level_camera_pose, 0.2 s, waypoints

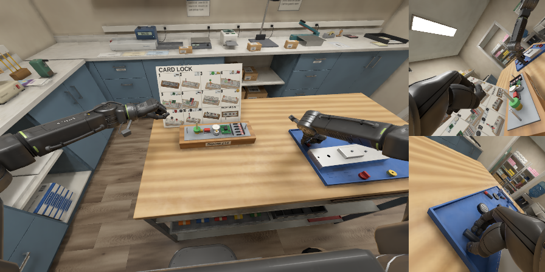R 488 528 436, 5 100 2, 94 -5 34, 20, tips 13 23 105, 20 56 105, 6 57 106, -8 34 56, -18 33 50. L -153 377 452, 59 73 34, -67 68 -30, 0, tips 29 -54 85, 17 -35 54, 4 -34 54, -8 -32 49, -19 -32 46. Base. Head -5 48. Camera 548, 0 75 67, 100 0 0
R622632359505600502594495534020t500500500i500500500m500500500r500500500l500500500 L462594363559573534433568470000t500500500i500500500m500500500r500500500l500500500 B500500500 E500500

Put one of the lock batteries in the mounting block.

R622632359505600502594495534021m500501500 Lt500499500r500500501l500501500
